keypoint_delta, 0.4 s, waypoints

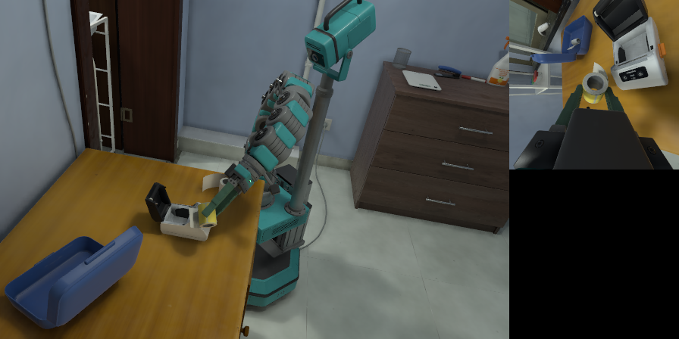R -17 674 785, -59 59 -56, 23 78 58, 42. Camera 1539, 8 56 83, 99 -14 0

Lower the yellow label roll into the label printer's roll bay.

R473486519506510503527501476
